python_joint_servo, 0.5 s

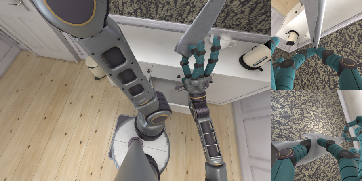R joints 9 117 73 119 52 15 -162, 158 515 1283, -43 73 53, 27 -46 85, 0, tips 0 -13 233, 37 124 232, 0 13 235, -37 124 232. L joints 22 -35 -2 82 -31 92 -77, 188 637 1589, 30 41 -86, -80 59 0, 0, tips 0 13 232, 37 -124 232, 0 -14 236, -37 -124 232. Torso joints 62. Camera -39 60 1739, -7 36 -93, 98 19 0
right.servo_j([0.155, 2.034, 1.273, 2.078, 0.907, 0.267, -2.835])
right.gripper.move(0.000)
right.move_thumb(0.000, -0.013, 0.233)
right.move_index(0.037, 0.124, 0.232)
right.move_middle(0.000, 0.013, 0.235)
right.move_ring(-0.037, 0.124, 0.232)
left.servo_j([0.391, -0.603, -0.040, 1.439, -0.536, 1.601, -1.343])
left.gripper.move(0.000)
left.move_thumb(0.000, 0.013, 0.232)
left.move_index(0.037, -0.124, 0.232)
left.move_middle(0.000, -0.014, 0.236)
left.move_ring(-0.037, -0.124, 0.232)
torso.move(0.062)

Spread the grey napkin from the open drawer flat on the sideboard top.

right.move_thumb(0.000, 0.002, 0.226)
right.move_index(0.037, 0.124, 0.233)
right.move_middle(0.000, -0.011, 0.225)
left.move_thumb(0.000, 0.000, 0.227)
left.move_middle(0.000, 0.008, 0.227)
